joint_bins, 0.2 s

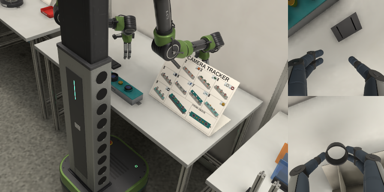R joints 9 7 79 39 -84 89, 511 -219 102, 1 -1 -100, -21 -98 1, 47, tips 0 -32 144, 12 32 146, -12 33 146. L joints -30 -25 108 -40 -81 -91, 307 171 101, 0 0 -100, 59 81 0, 64, tips 0 41 145, 12 -40 147, -12 -40 146. Torso joints 816. Base. Camera -833 -1007 1123, 58 51 -63, 70 -71 8

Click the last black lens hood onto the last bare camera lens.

103 125 131 127 115 114 66 128 128 128 128 128 128 128 128 128 128 128 128 128 128 128 129 128 128 128 128 128 128 128 128 128 128 128 128 128
